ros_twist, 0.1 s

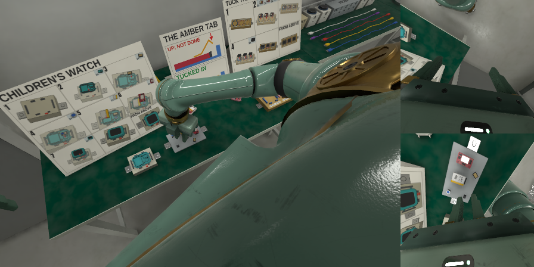R 367 -239 66, 0 0 -100, -96 -29 0, 19. L 411 221 237, 0 0 -100, 0 100 0, 110. Base. Camera 91 -49 628, 36 -37 -86, -72 -70 0

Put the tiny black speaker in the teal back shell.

right_twist: {linear: {x: -0.039, y: -0.118, z: -0.038}, angular: {x: 0.01, y: -0.01, z: 0.49}}
right_gripper: {position: 0.019}
left_twist: {linear: {x: 0.000, y: 0.000, z: 0.000}, angular: {x: 0.00, y: 0.00, z: 0.00}}
left_gripper: {position: 0.110}
cmd_vel: {linear: {x: 0.000, y: 0.000}, angular: {z: 0.00}}
